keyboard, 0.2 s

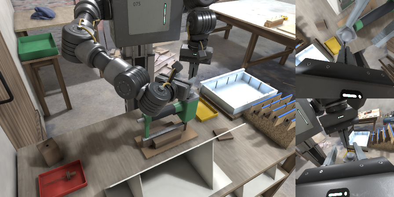R 134 379 606, 55 17 82, 83 0 -56, 51. L 175 413 666, 0 100 0, -96 0 27, 3. Base. Camera 687, 0 61 79, 100 -1 0

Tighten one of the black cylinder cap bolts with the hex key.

L> f2 q4 x3
